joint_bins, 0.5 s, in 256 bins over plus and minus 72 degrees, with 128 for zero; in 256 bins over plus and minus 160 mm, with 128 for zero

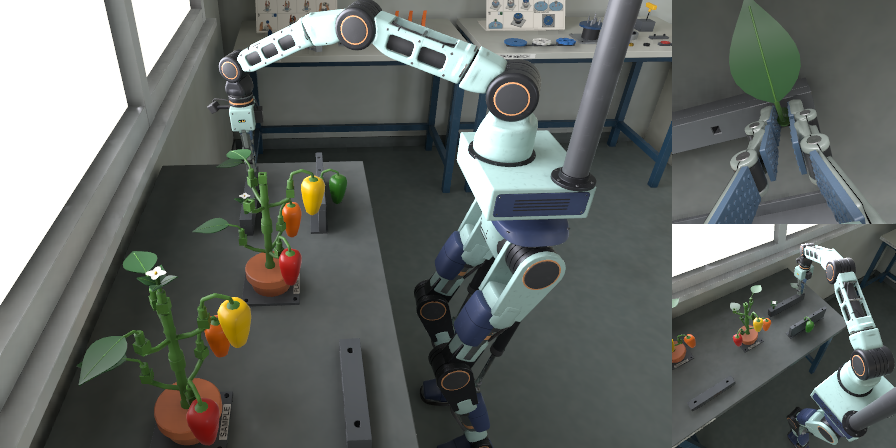R joints 23 68 -2 50 1 64 -24, 633 -268 75, -5 0 -100, 0 -100 0, 11. Torso joints 410. Base. Camera 473 1094 821, -5 -82 -58, -100 6 0

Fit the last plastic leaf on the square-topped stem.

128 124 128 129 128 131 128 0 128 128 128 128
